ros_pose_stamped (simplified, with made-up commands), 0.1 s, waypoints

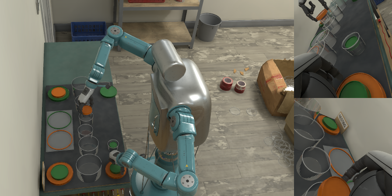R 513 -85 116, 0 2 -100, 76 65 1, 39, tips 16 8 125, 15 81 125, 6 45 63. L 386 262 48, 1 -2 -100, -50 87 -2, 57, tips 15 3 125, 15 -95 126, 6 -44 74. Base. Camera 566 1259 1515, -20 -69 -69, -98 19 10
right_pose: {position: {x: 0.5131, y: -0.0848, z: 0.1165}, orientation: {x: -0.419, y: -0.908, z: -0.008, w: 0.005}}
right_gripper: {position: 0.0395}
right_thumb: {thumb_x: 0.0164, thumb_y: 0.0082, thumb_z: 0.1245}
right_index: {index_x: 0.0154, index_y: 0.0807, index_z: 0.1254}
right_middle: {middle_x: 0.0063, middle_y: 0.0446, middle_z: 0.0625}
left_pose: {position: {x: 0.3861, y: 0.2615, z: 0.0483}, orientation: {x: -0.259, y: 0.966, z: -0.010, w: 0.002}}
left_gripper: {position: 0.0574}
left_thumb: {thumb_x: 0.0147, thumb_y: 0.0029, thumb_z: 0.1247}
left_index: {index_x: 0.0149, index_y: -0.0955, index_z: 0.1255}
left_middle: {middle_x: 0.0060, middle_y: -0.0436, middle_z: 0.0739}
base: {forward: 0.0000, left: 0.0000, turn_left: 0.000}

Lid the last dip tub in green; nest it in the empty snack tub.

right_pose: {position: {x: 0.5136, y: -0.0880, z: 0.1164}, orientation: {x: -0.416, y: -0.909, z: -0.009, w: 0.006}}
right_gripper: {position: 0.0239}
right_thumb: {thumb_x: 0.0182, thumb_y: 0.0362, thumb_z: 0.1205}
right_index: {index_x: 0.0174, index_y: 0.0536, index_z: 0.1204}
right_middle: {middle_x: 0.0063, middle_y: 0.0447, middle_z: 0.0625}
left_pose: {position: {x: 0.3862, y: 0.2577, z: 0.0494}, orientation: {x: -0.258, y: 0.966, z: -0.011, w: 0.001}}
left_thumb: {thumb_x: 0.0148, thumb_y: 0.0032, thumb_z: 0.1246}
left_index: {index_x: 0.0150, index_y: -0.0957, index_z: 0.1255}
left_middle: {middle_x: 0.0060, middle_y: -0.0436, middle_z: 0.0740}
base: {forward: 0.0000, left: 0.0022, turn_left: 0.001}
